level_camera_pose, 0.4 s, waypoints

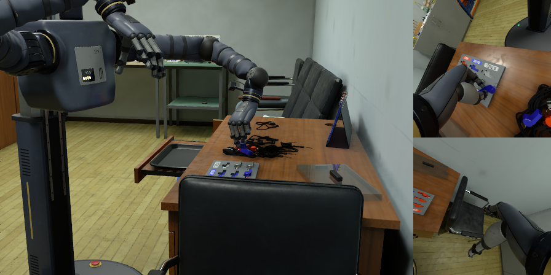R -155 118 1109, 0 100 0, 89 0 -46, 96, tips 15 -12 123, 21 106 124, 4 106 125, -13 107 122, -28 104 102. L 118 396 1517, 15 99 6, 69 -15 71, 0, tips 15 -39 124, 16 -58 125, 7 -44 65, -10 -41 58, -21 -41 52. Base. Camera 1234, 0 24 97, 100 -1 0
R461529527500600500589500454096t500500500i500500500m500500500r500500500l500500500 L529599629515599506569485571000t500500500i500500500m500500500r500500500l500500500 B500500500

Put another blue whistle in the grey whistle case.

L528599622518598505516492598000t501494498i501505499
